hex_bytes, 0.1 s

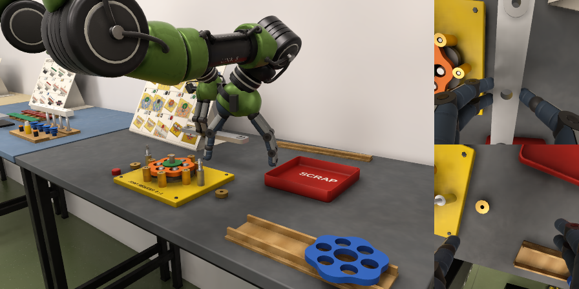R 37 241 718, 0 100 0, 96 1 -29, 123, tips 0 -71 146, 12 69 146, -12 69 147. L -23 251 971, 0 100 -1, 67 1 74, 29, tips 0 23 145, 12 -23 146, -12 -23 146. Base. Camera 1202, -1 29 96, 100 4 0

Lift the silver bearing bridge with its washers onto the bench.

8008008008008008000708008008008008008008008008007FF8118B7800800800E2E800800800800800800800800800800800800
